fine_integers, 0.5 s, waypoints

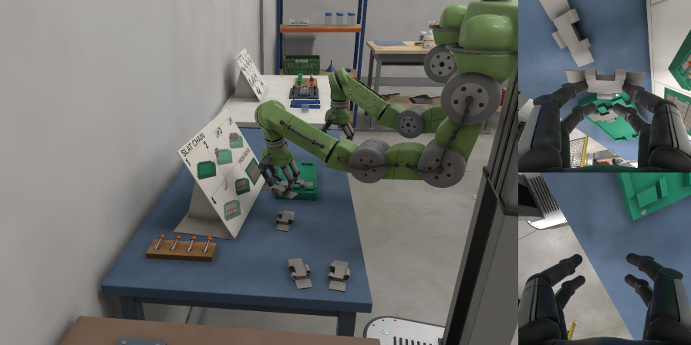R 414 -355 89, 0 0 -100, 98 -21 0, 63, tips 18 -40 147, 18 40 146, -18 40 146, -18 -40 146. L 541 22 86, -9 -24 -97, 94 -34 0, 47, tips 18 32 147, 18 -32 147, -18 -20 145, -18 21 144. Base. Camera 278 1146 672, 26 -87 -43, -96 -28 -2
41423,-35489,8920,24471,19692,-23,6314,1842,-3958,14669,1842,3956,14642,-1842,3957,14642,-1842,-3955,14642,54095,2197,8630,24439,17062,-3156,4740,1839,3188,14666,1842,-3152,14690,-1842,-2042,14455,-1842,2093,14442,0,0,0

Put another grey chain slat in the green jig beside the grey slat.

41409,-35520,8913,24469,19688,-8,6333,1842,-3957,14673,1842,3992,14644,-1842,3992,14644,-1842,-3990,14645,52745,-11378,8733,20350,21256,-2648,3232,1839,2254,14475,1842,-1726,14361,-1842,-1859,14417,-1842,1911,14404,-5,-1,-1
